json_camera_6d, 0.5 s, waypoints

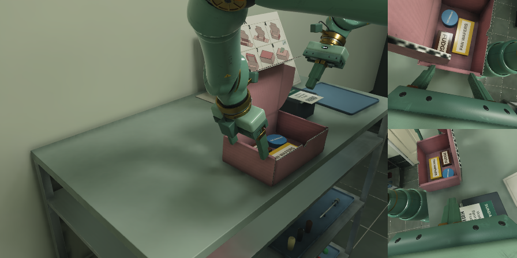R 337 -129 995, -45 89 -2, -68 -33 66, 0. L 122 38 783, 31 67 67, 68 34 -65, 79. Base. Camera 1290, 1 -89 -45
{"right": {"position": [0.337, -0.129, 0.995], "rotation": [-0.584, -0.308, -0.751, -0.676, -0.328, 0.660], "gripper": 0.000}, "left": {"position": [0.122, 0.038, 0.783], "rotation": [0.668, -0.657, 0.350, 0.678, 0.343, -0.650], "gripper": 0.079}, "base": [0.000, 0.000, 0.000]}

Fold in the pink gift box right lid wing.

{"right": {"position": [0.281, -0.138, 1.016], "rotation": [-0.389, -0.526, -0.756, -0.743, -0.306, 0.595], "gripper": 0.000}, "left": {"position": [0.121, 0.045, 0.787], "rotation": [0.668, -0.650, 0.362, 0.681, 0.337, -0.650], "gripper": 0.080}, "base": [0.000, 0.000, 0.000]}
